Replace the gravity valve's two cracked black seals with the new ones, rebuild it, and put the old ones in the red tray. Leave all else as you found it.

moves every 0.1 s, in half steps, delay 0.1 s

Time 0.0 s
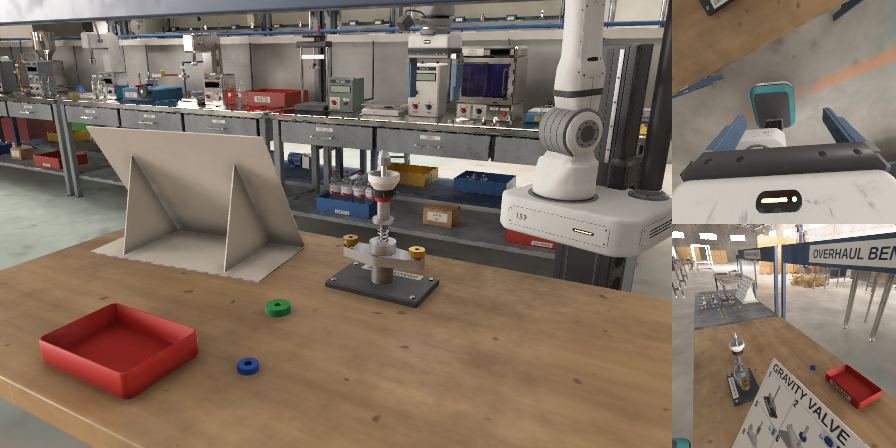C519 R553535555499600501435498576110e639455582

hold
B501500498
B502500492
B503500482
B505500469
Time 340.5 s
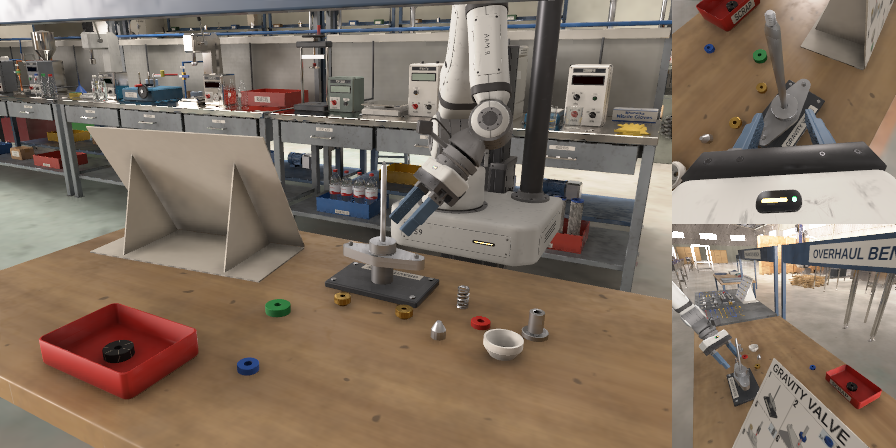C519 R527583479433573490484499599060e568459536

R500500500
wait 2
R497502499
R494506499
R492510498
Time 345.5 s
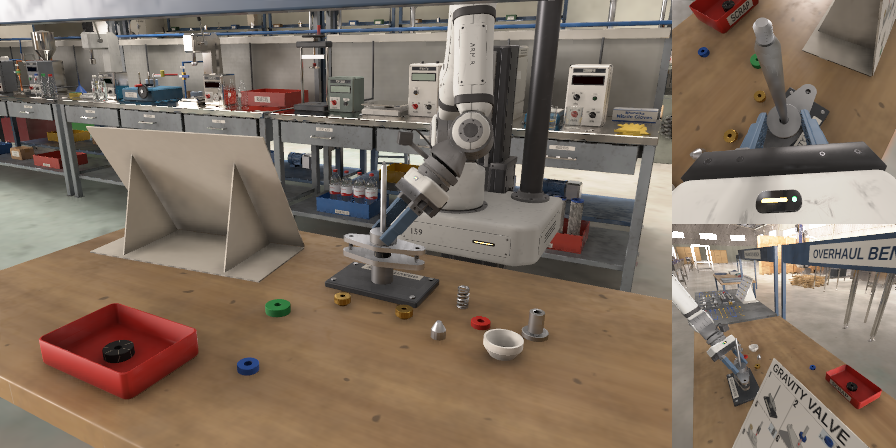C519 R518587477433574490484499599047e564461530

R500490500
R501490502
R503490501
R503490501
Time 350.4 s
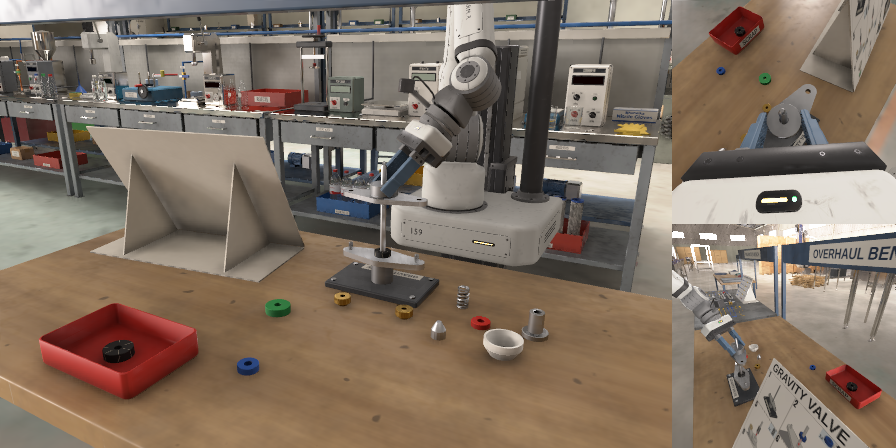C519 R518565477433574490484499599047e567456551

R500484500
R502484499
R502484499
R501484502
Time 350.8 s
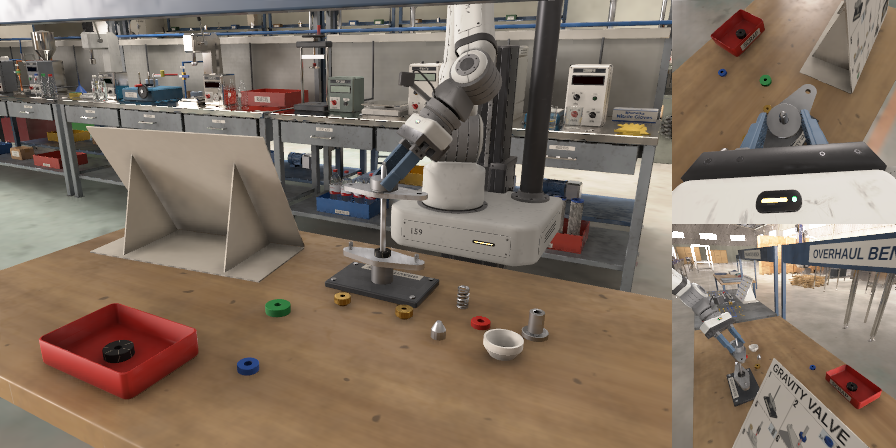C519 R518563477433574490484499599047e567456553

R501484502
R501484502
R500484500
R500484500
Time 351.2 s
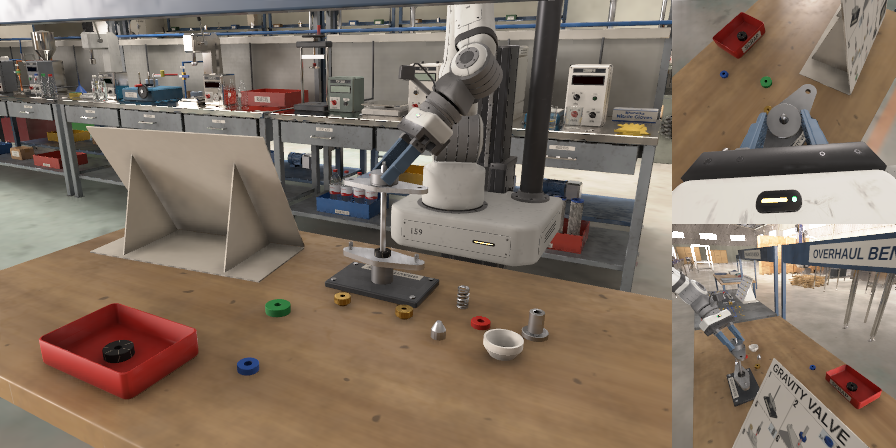C519 R518560477433574490484499599047e567455556

R501484502
R503484501
R502484499
R502484499
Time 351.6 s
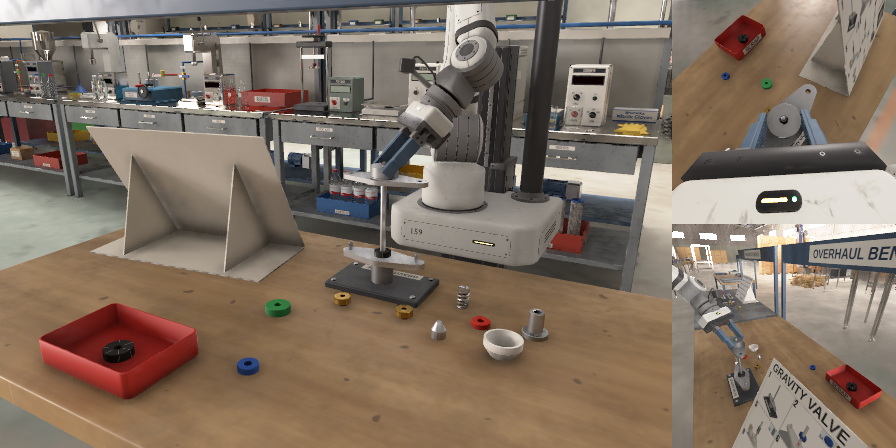C519 R518557477433574490484499599047e567455558

R500484500
R501484502
R501484502
R503484501
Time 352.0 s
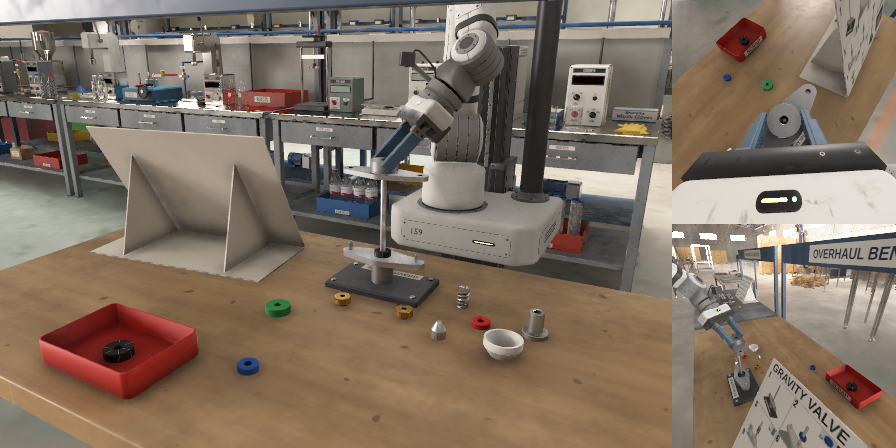C519 R518555477433574490484499599047e568455559

R502484499
R500484500
R500484500
R501484502
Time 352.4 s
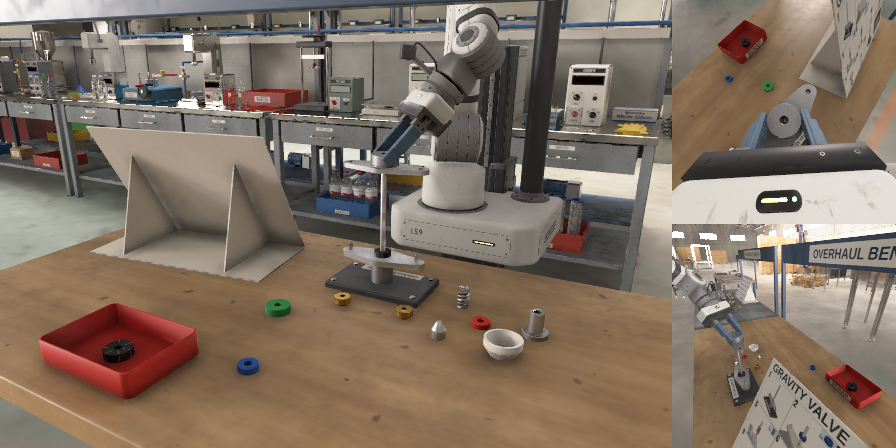C519 R518552477433574490484499599047e568455561

R501484502
R501484502
R500486500
R500486500
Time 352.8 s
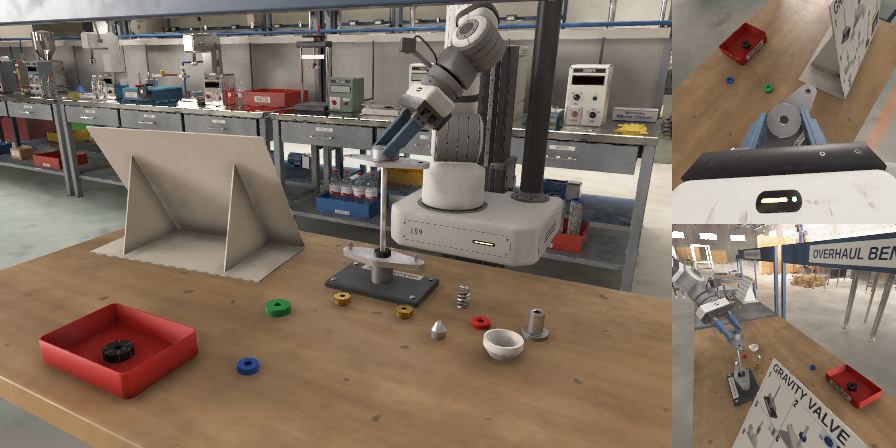C519 R518550477433574490484499599047e568455563

R501486502
R501484502
R501486502
R500488500
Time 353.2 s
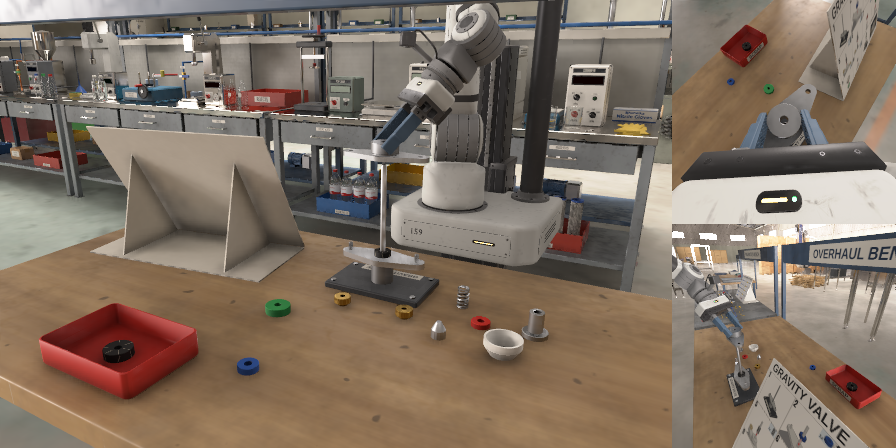C519 R518547477433574490484499599047e568455564

R500490500
R501490502
hold
hold
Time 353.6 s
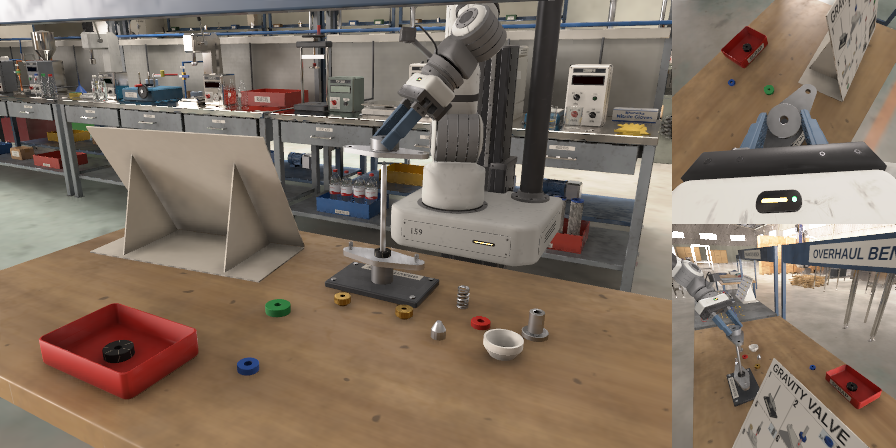C519 R518546477433574490484499599047e568455565

R502498499
hold
R509496499
R519496499
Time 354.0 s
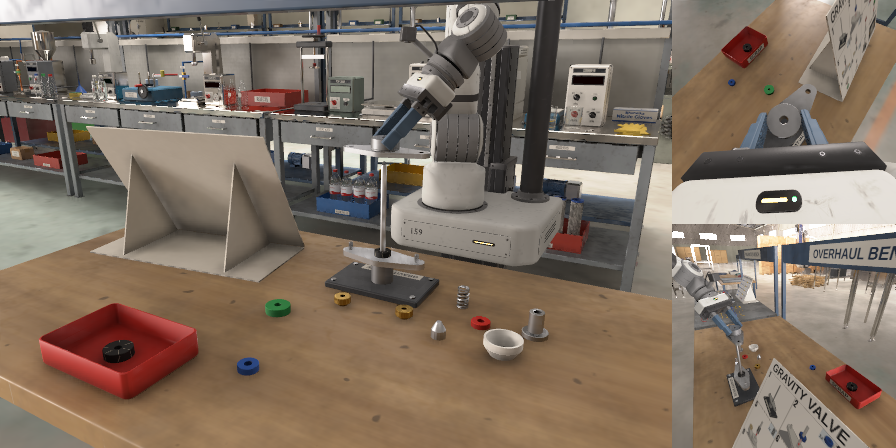C519 R519546477433574490484499599047e568455565

R534496496
R546496493
R556496490
R565496489
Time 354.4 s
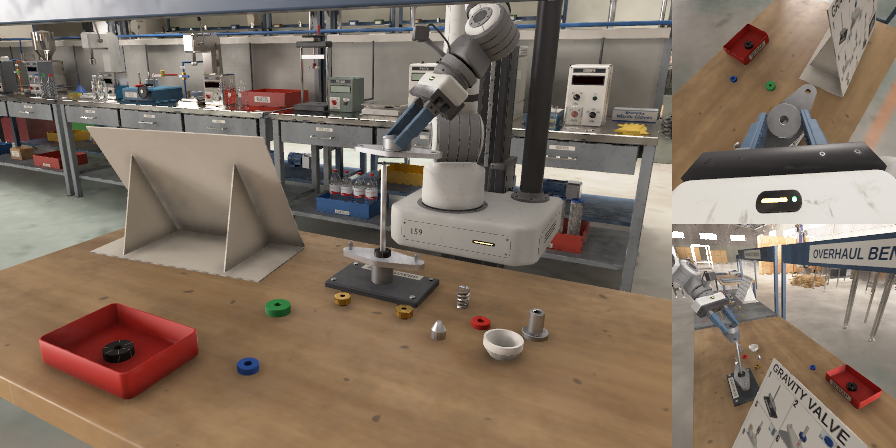C519 R525545476433574490484499599047e568455565

R570496488
R570498488
R568498489
R568498489
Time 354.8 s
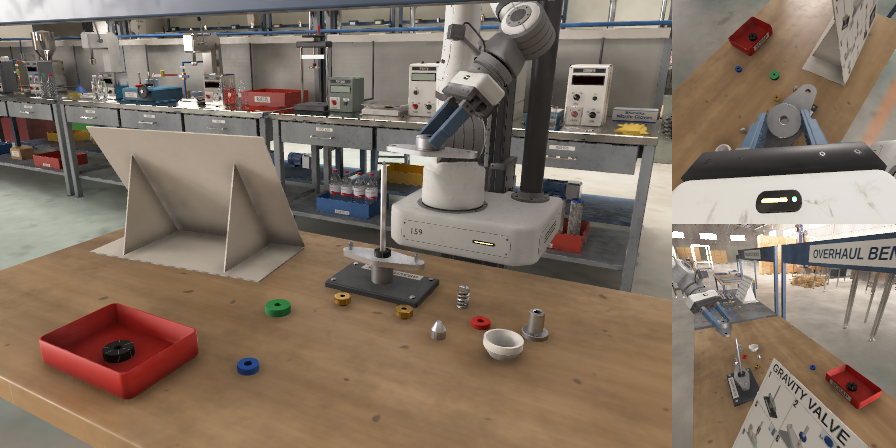C519 R539545474433573490484499599047e569455562

R569496491
R569498491
R568498489
R568502489
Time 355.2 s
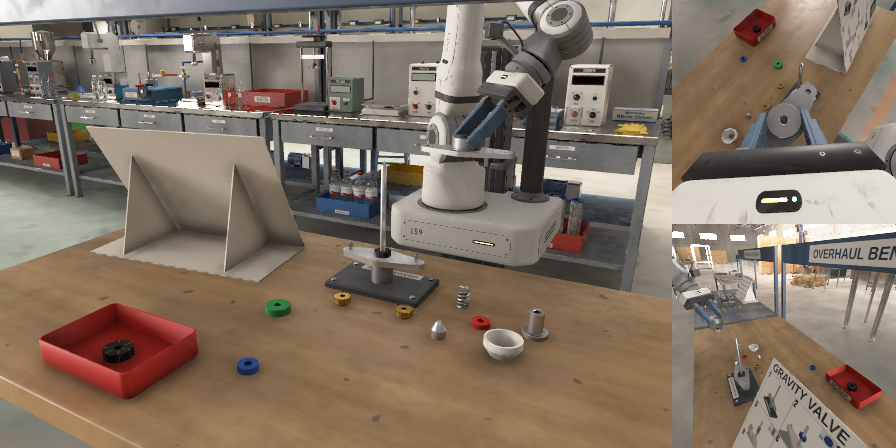C519 R553545472433573490484499599047e570455558

R568510489
R564522490
R550538492
R535552495
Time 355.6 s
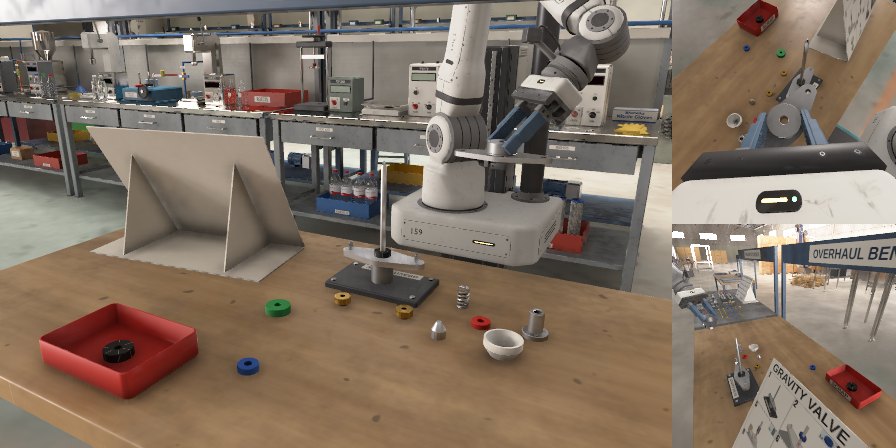C519 R567547470433573490484499599047e574456551

R522562497
R512566499
R506568501
R502566503
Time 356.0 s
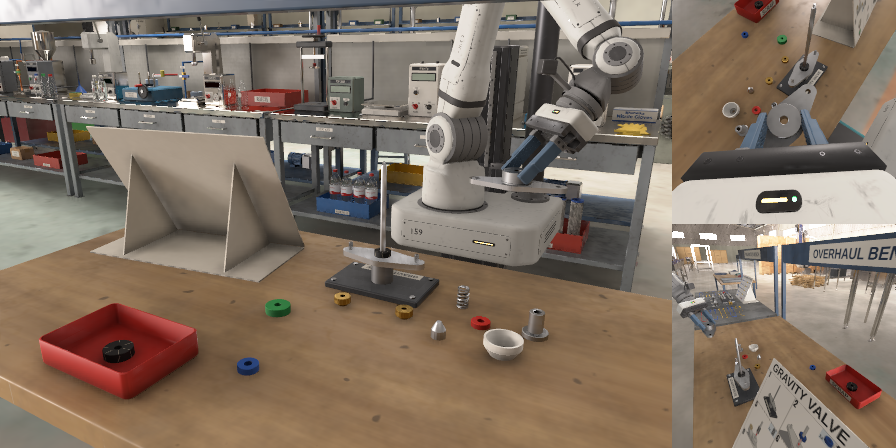C519 R572560469433573490484499599047e580458542

R501566502
R501566502
R501564502
R503562501
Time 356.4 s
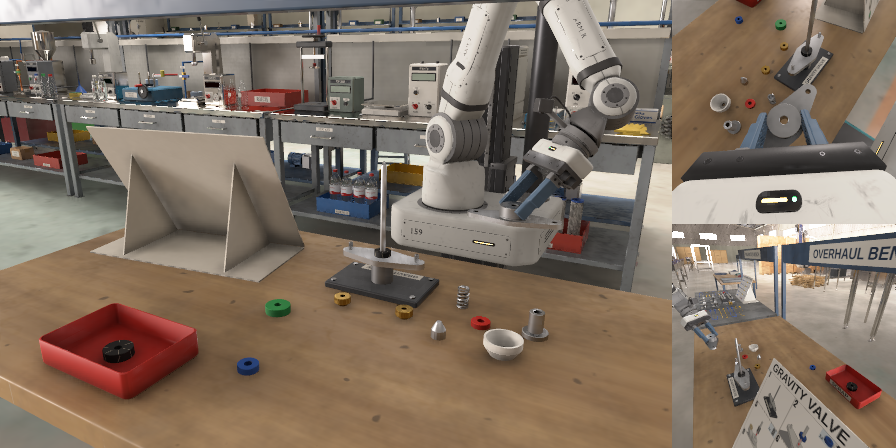C519 R573573469433574490484499599047e584462533

R501560502
R500558500
R500552500
R500548500
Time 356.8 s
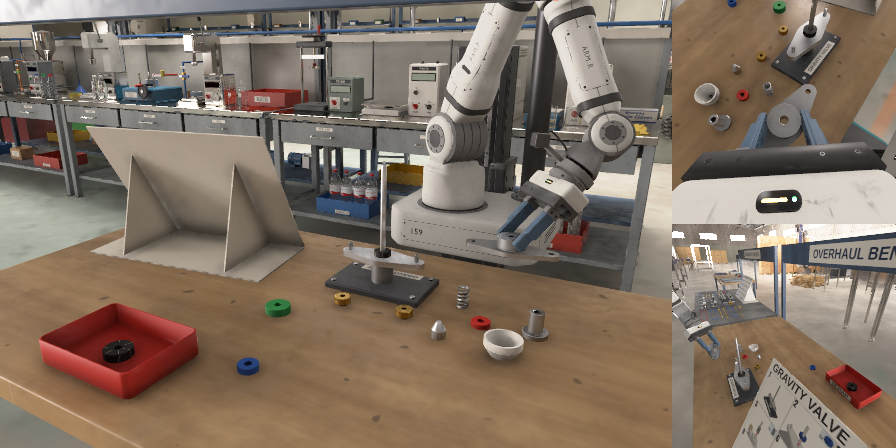C519 R573589469433574490484499599047e589467523

R501542502
R501540502
R501534502
R501528502
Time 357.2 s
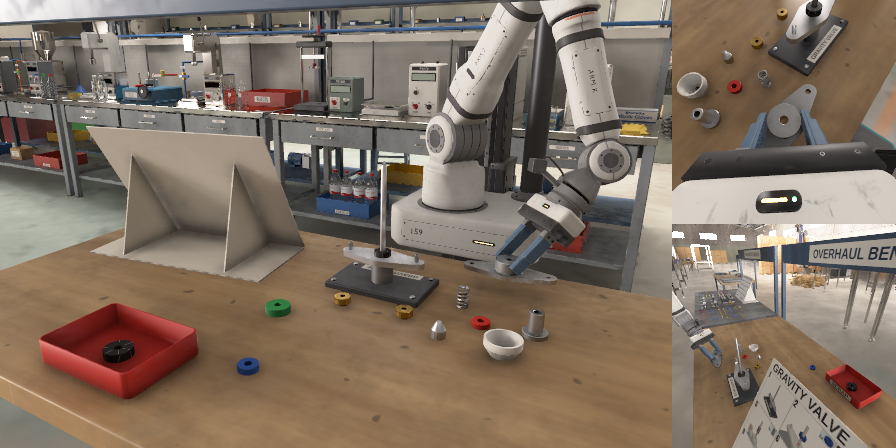C519 R573599469433574490484499599047e593472515

R501522502
R501516502
R501510502
hold
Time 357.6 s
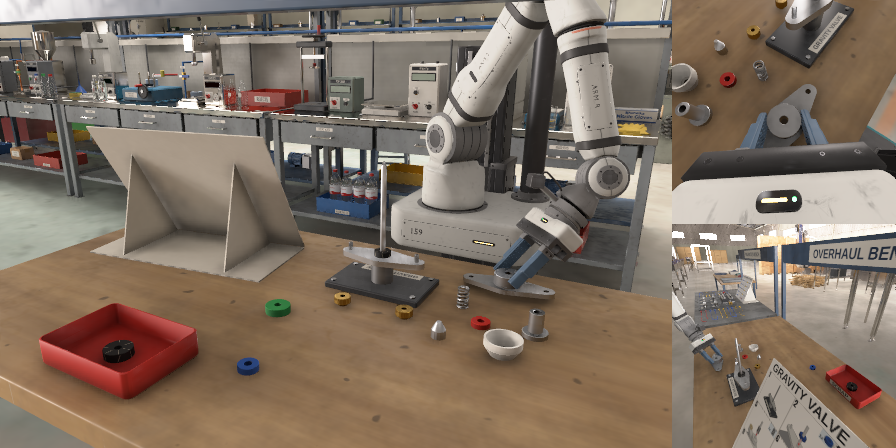C519 R573605469433574490484499599047e595475511

hold
hold
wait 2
R500498500
R500500500
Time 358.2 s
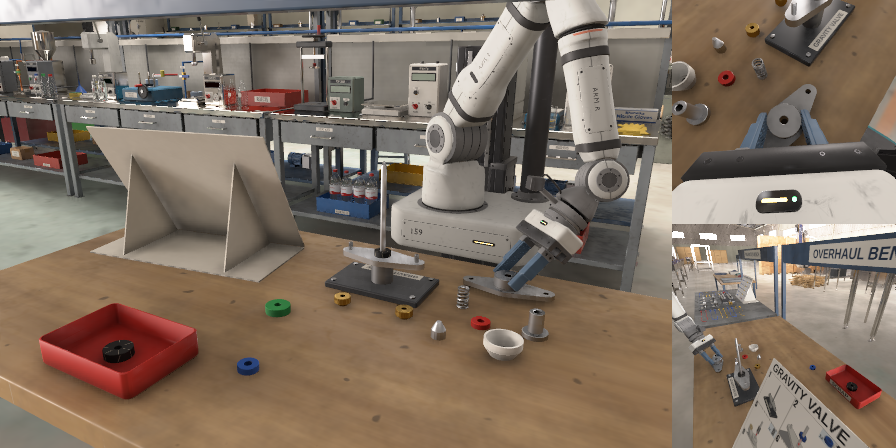C519 R573605470433574490484499599047e595475511

hold
R501500502
R501500502
hold
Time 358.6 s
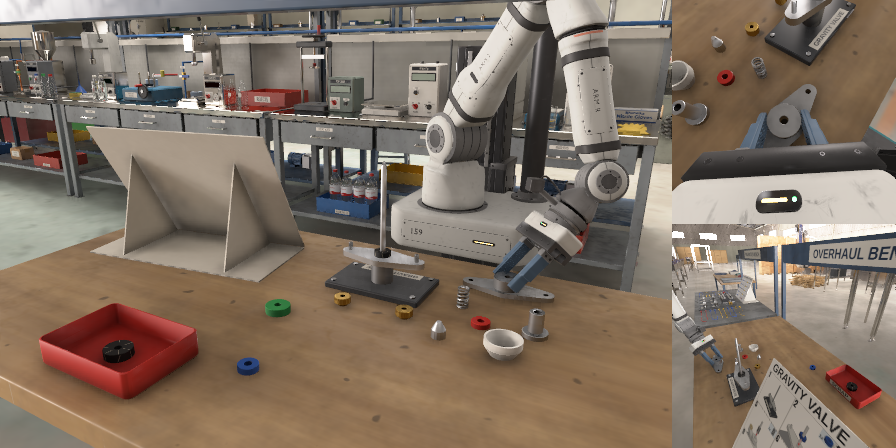C519 R573606470433574490484499599047e596476510

R502500499
hold
R500500500
R501500502
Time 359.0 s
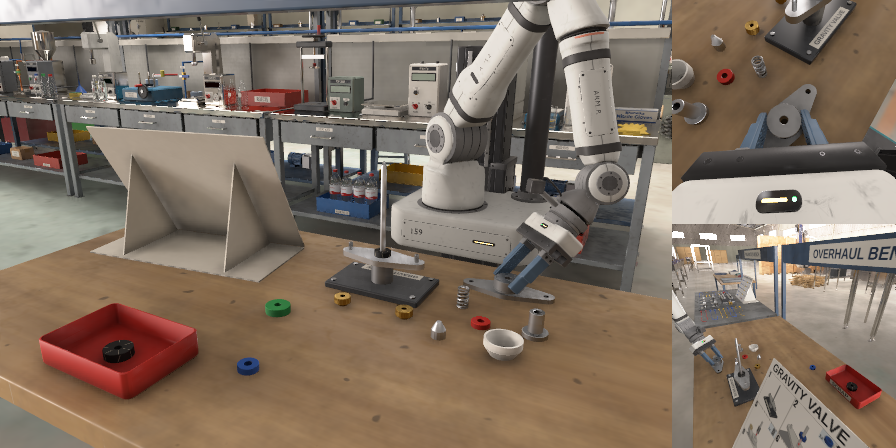C519 R573607469433574490484499599047e596476510

R501502502
R500504500
R500496500
hold
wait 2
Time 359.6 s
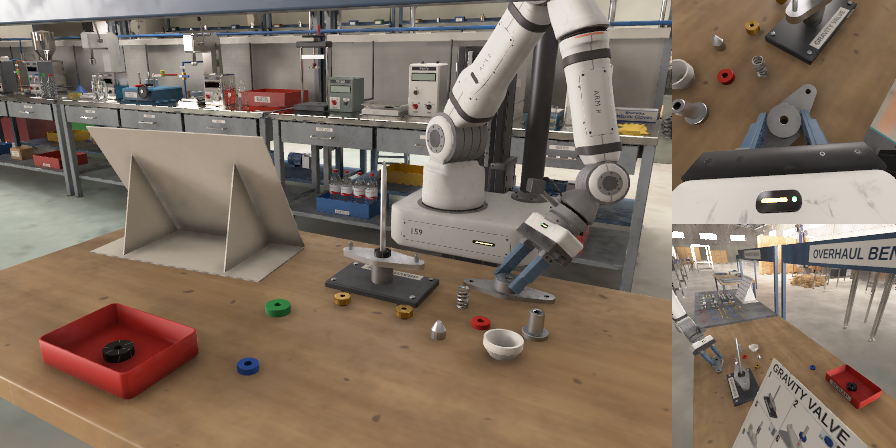C519 R573607469433574490484499599047e596476510

hold
hold
R501498502
R501500502
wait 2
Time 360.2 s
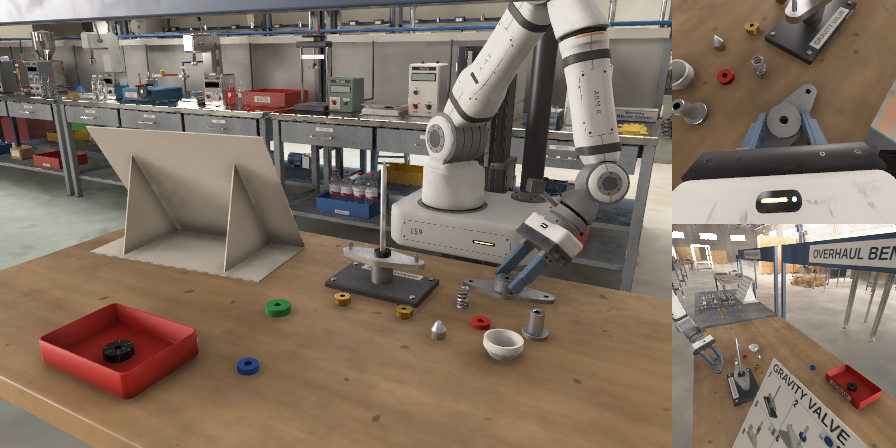C519 R573607469433573490484499599047e596476510

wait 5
R500496500
hold
hold
hold
R500500500500500500514
R500500500500500500513
hold
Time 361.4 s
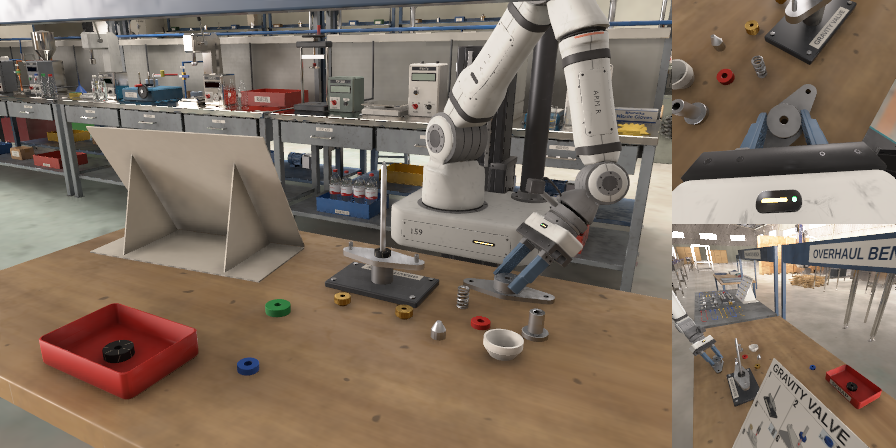C519 R573607469433574490484499599047e596476510

hold
hold
hold
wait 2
R503494501
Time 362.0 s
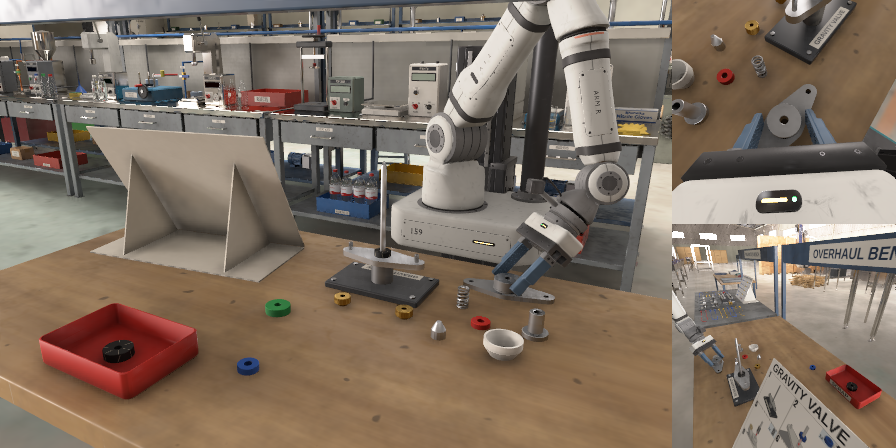C519 R573607469433574490484499599060e596476510

R507488503
R511478502
R512470504
R506460505
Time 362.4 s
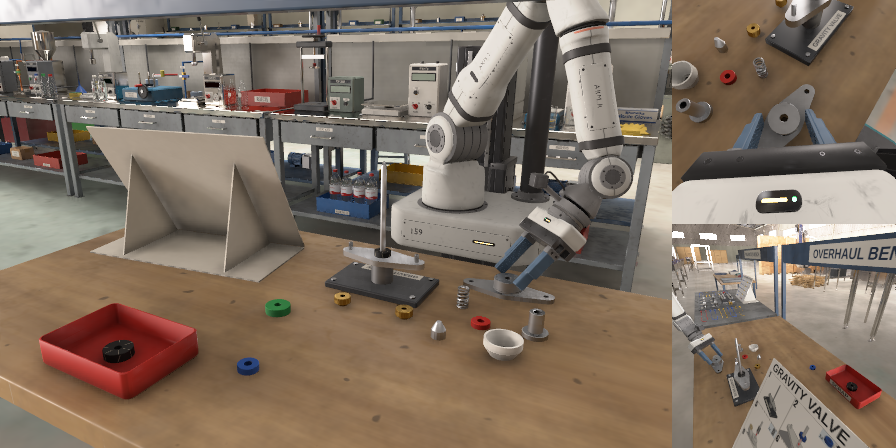C519 R574603470433574490484499599060e596475512

R495452511
R469450514
R442456518
R423460519
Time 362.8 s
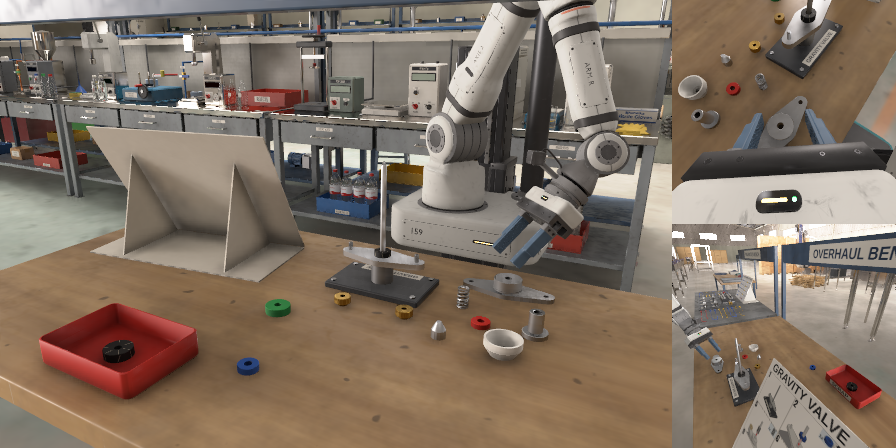C519 R571594472433574490484499599060e591469520

R419462520
R420464521
R420464521
R419464520
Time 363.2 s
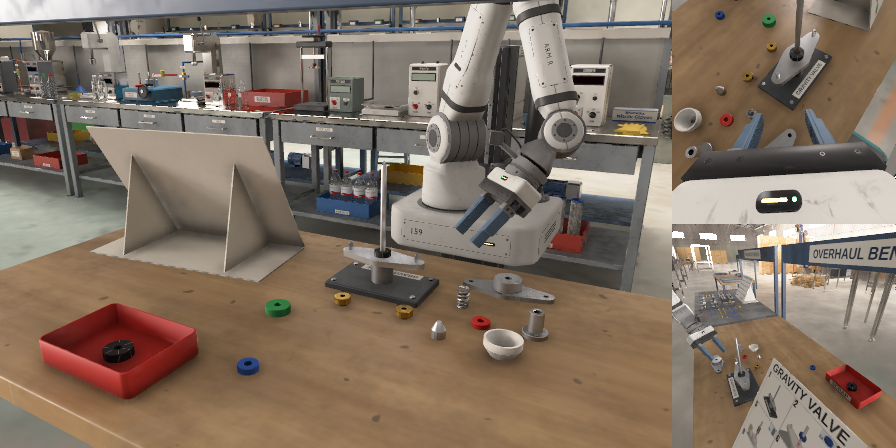C519 R554586476433574490484499599060e580463529

R418466518
R423476515
R429490510
R442506504
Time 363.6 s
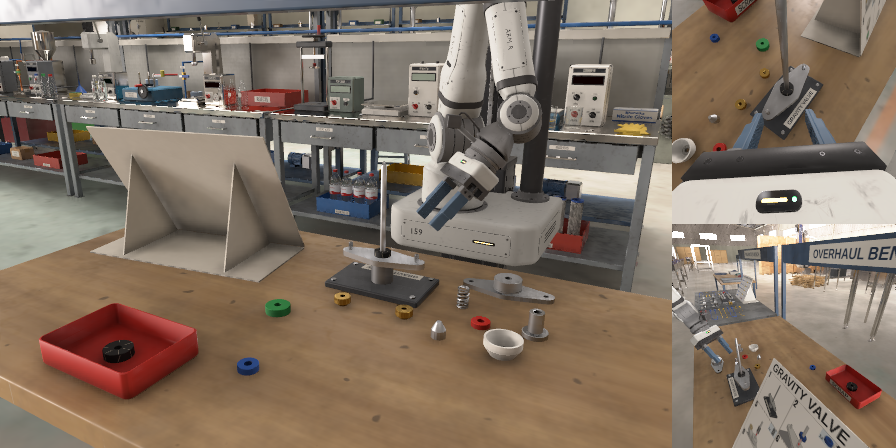C519 R537580479434574490484499599060e572459538

R454518497
R465524495
R472524495
R479518498
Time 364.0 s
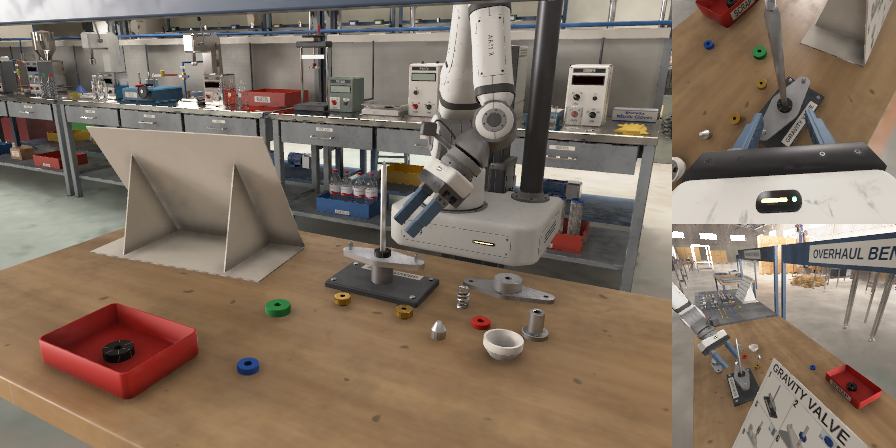C519 R529584479433574490484499599060e568460535

R484512499
R492506498
hold
hold
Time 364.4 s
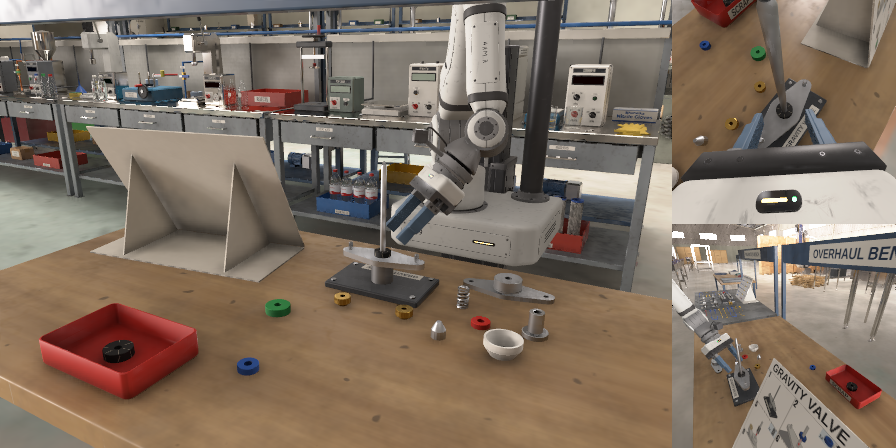C519 R525587478433574490484499599060e567461532

hold
R497502499498500501492
R492506498
R489512498500500500500
R486514497500500500492
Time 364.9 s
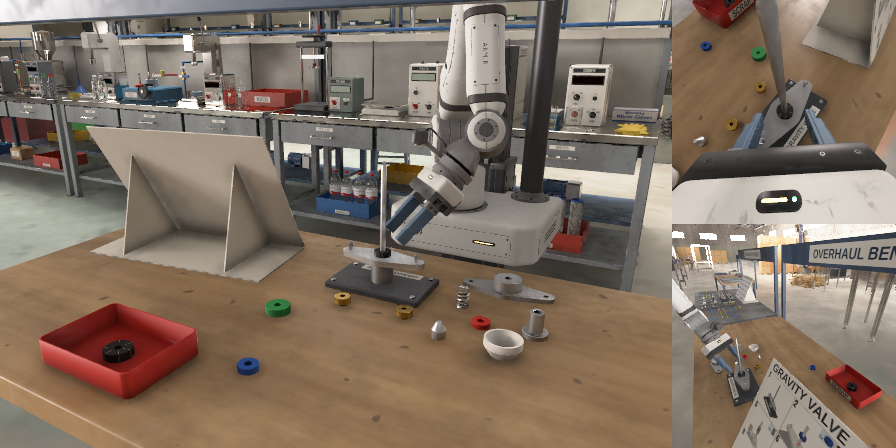C519 R524587478433573489484500599056e567461531

R482516498500500500491
R479518498
R482516498
R486514497
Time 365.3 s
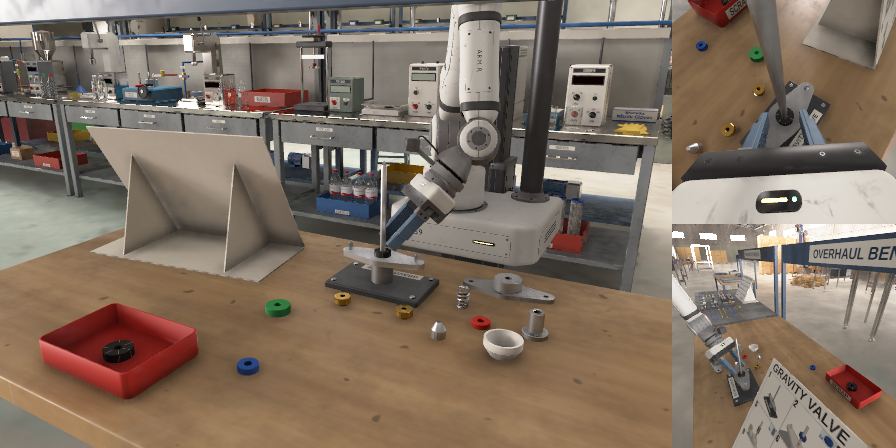C519 R521591478433573489484500599043e565463527

R492510498
R494508499
R497506499
R500504500
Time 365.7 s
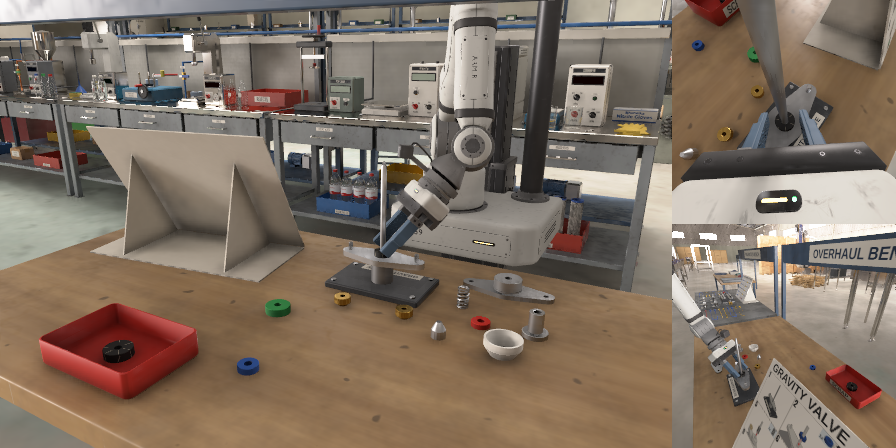C519 R519593477433573489484500599043e563464524

R500502500
hold
hold
R500500500500500500497
hold
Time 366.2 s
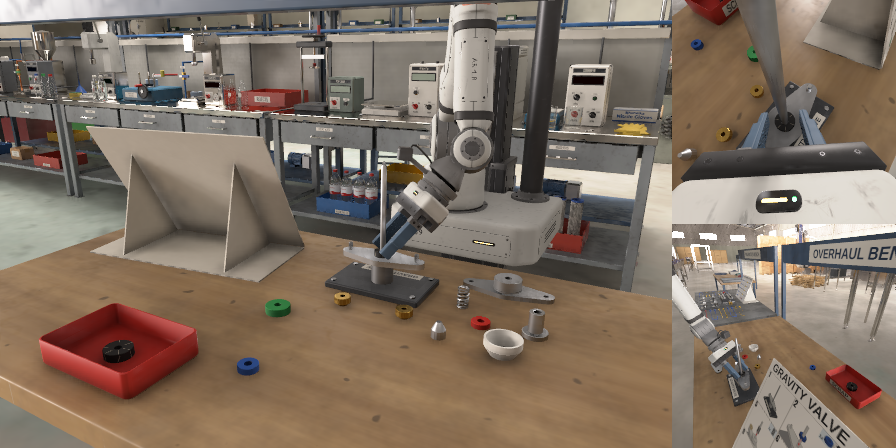C519 R518594477433573489484500599043e563464523

hold
R500500500500500500497
hold
R500498500500500500497
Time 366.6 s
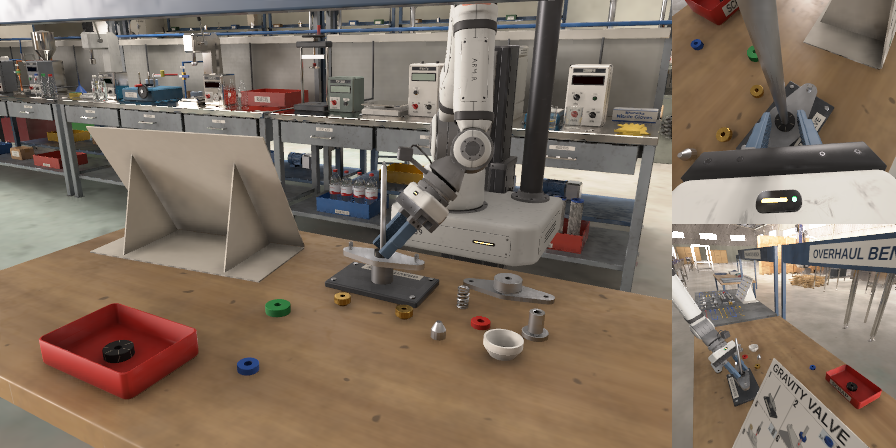C519 R518594477433573489484500599037e563464523

hold
R500500500500500500497
hold
R500500500500500500497
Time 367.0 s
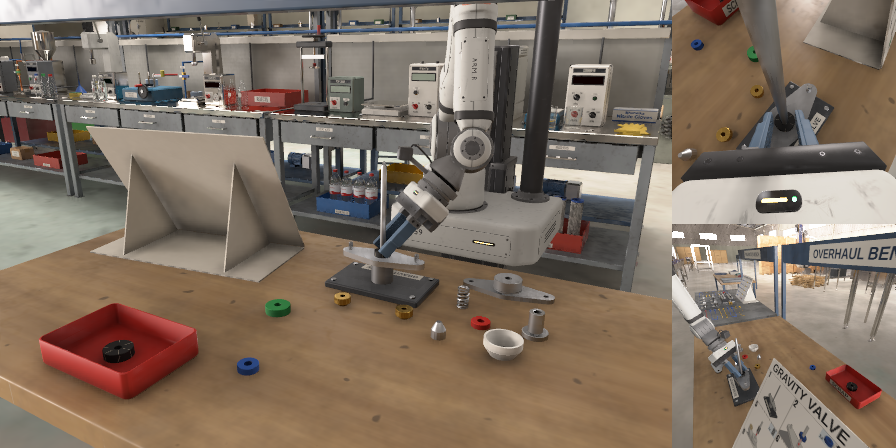C519 R518594477433573489484500599031e563464523

hold
R500498500500500500497
hold
R500500500
hold
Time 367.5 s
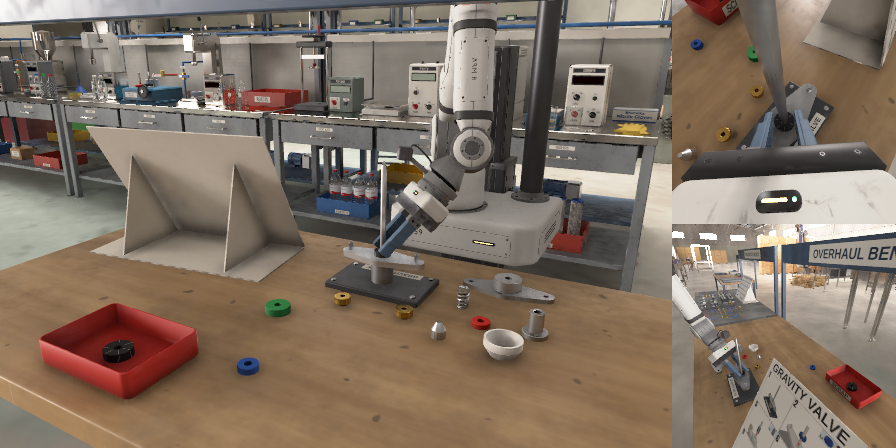C519 R518594477433573489484499599029e563464523

R500500500500500500497
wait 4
R500498500
R500496500
R500494500
R500490500
R500488500
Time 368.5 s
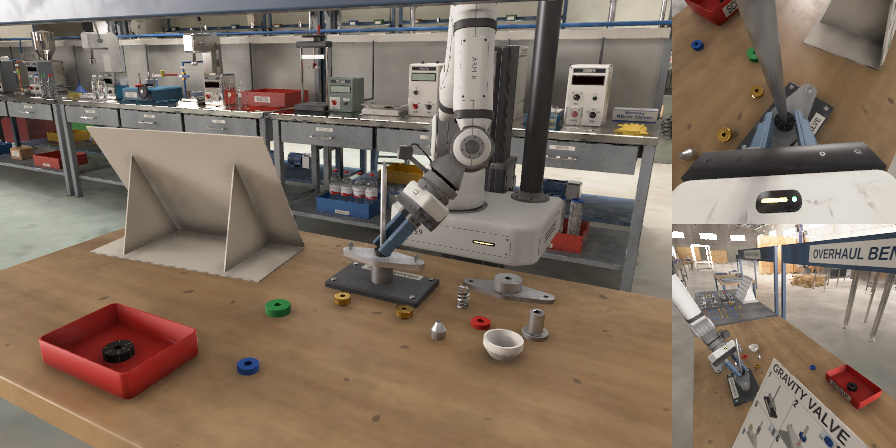C519 R518593477433573489484500599029e563464524

R500488500
R500488500
R500488500
R500486500
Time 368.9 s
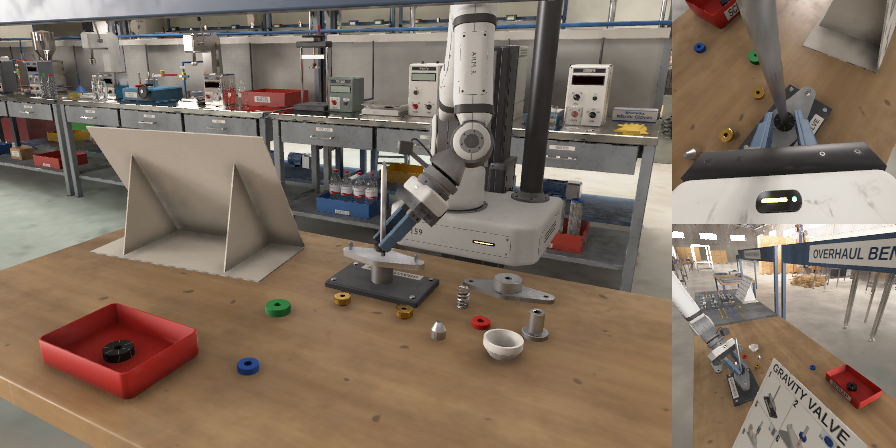C519 R518591477433573490484499599029e563463526

R500486500
R500488500
R500488500
R500488500
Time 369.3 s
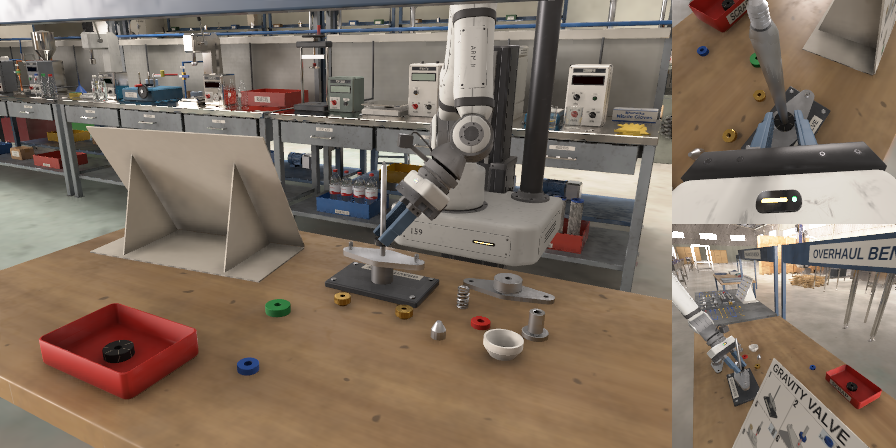C519 R518588477433573489484500599029e564462529

R500486500
R500486500
R500488500
R500488500
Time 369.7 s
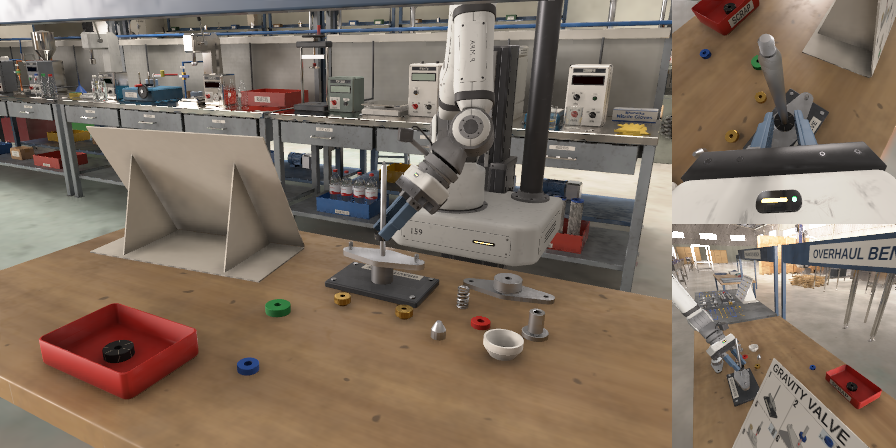C519 R518585477433573489484500599029e564461532

R500488500
R500488500
R500488500
R500488500
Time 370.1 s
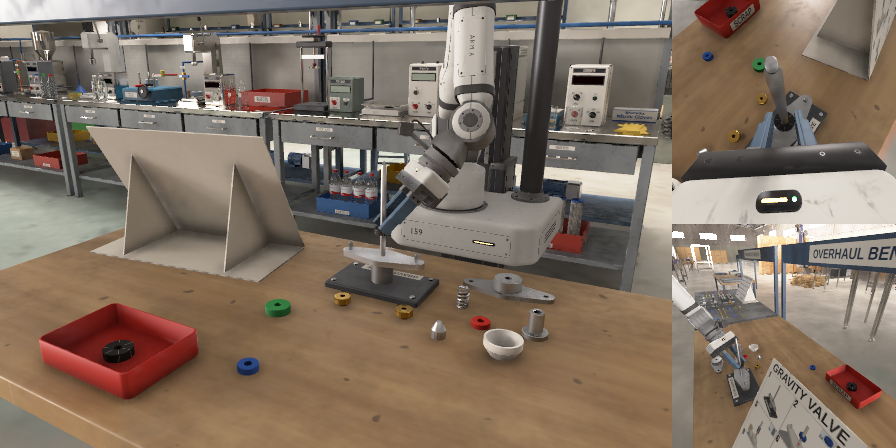C519 R518583477433573489484500599029e565460535

R500488500
R500488500
R500488500
R500486500
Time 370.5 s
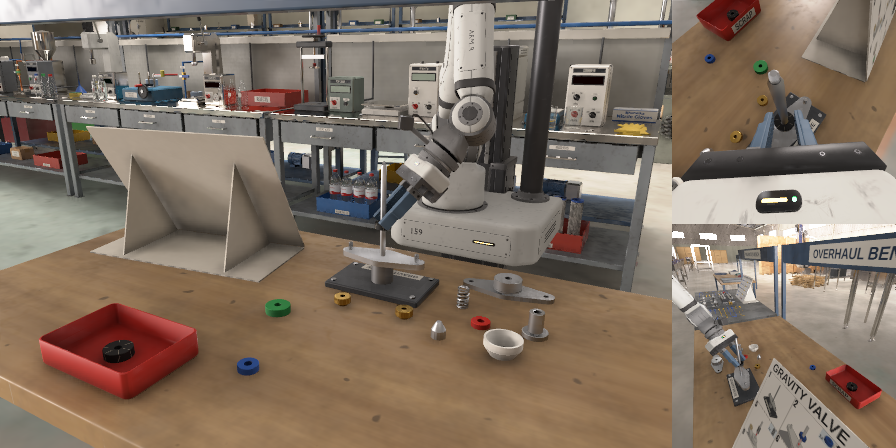C519 R518581477433573490484499599029e565459537

R500486500
R500488500
R500488500
R500488500
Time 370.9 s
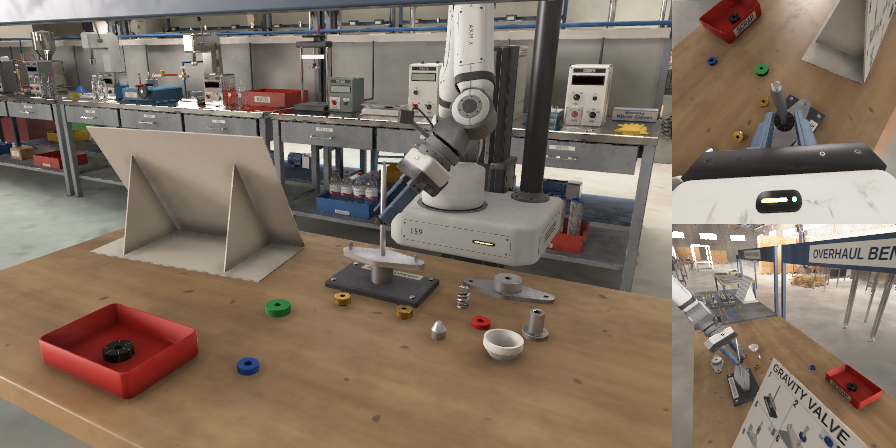C519 R518578477433573489484500599029e565458540

R500488500
R500488500
R500486500
R500486500
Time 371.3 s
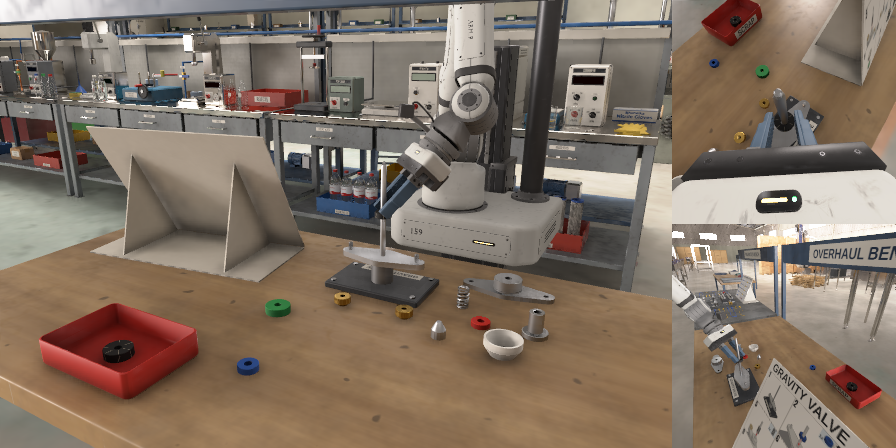C519 R518575477433573489484500599029e565458542

R500488500
R500488500
R500488500
R500488500
